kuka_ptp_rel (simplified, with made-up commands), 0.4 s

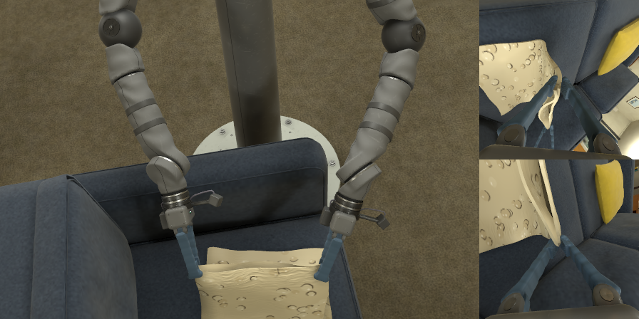R joints 50 -3 -87 31 37 -19 -37, 700 58 622, 62 35 -70, 69 17 70, 3. L joints 19 34 -34 66 55 -32 -67, 637 341 615, 66 -19 -73, 75 19 63, 4. Camera 1407 499 2091, -56 -23 -79, -27 96 -9

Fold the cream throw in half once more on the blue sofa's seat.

R: PTP_REL {A1 -2.68, A2 -1.51, A3 -2.22, A4 -3.79, A5 11.49, A6 -0.64, A7 -8.84}
R: GRIP(0.3)
L: PTP_REL {A1 -4.15, A2 -1.80, A3 -1.78, A4 -4.19, A5 -2.13, A6 10.63, A7 -5.20}
L: GRIP(0.0)
